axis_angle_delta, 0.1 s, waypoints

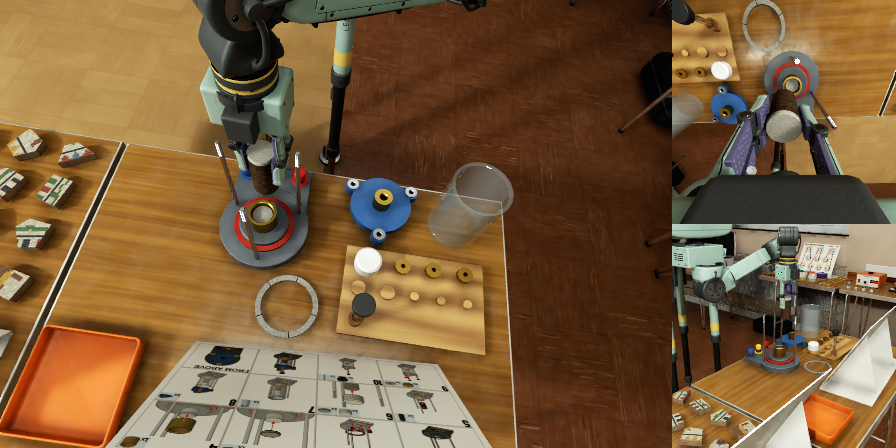R 595 44 1021, 0 1 -100, -10 -99 -1, 37. Base. Camera 883 134 1457, -43 4 -90, -8 99 8

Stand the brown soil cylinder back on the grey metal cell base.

position: -1.3 -2.0 -3.4; rotation: -0.12 0.03 0.99 2.3; gripper: 3.5
base: 0.0 0.0 0.0
